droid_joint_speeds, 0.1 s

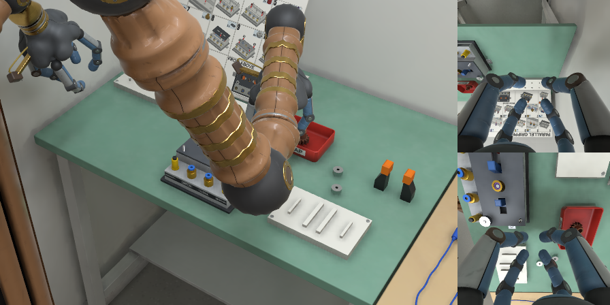R joints 34 23 -67 91 21 -99 71, 607 -91 112, 0 0 -100, 81 -59 0, 37, tips 0 -29 179, 29 0 179, 0 28 179, -28 0 179. L joints 9 -37 3 144 3 -79 -48, 380 303 221, 46 6 -88, -72 61 -33, 50, tips 0 35 179, 35 0 179, 0 -35 179, -34 0 179. Torso joints 645. Base. Camera -348 -800 1102, 56 50 -66, 67 -74 0

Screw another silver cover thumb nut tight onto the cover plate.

[0.33, 0.05, -0.11, -0.01, 0.11, 0.08, -0.86, 0.81, 0.000, 0.000, 0.000, 0.000, 0.000, 0.000, 0.000, 0.000, 0.000, 0.000, 0.000, 0.000, 0.00, 0.00, 0.00, 0.00, 0.00, 0.00, 0.00, 0.75, 0.000, 0.000, 0.000, 0.000, 0.000, 0.000, 0.000, 0.000, 0.000, 0.000, 0.000, 0.000, 0.000, 0.000, 0.000, 0.00]
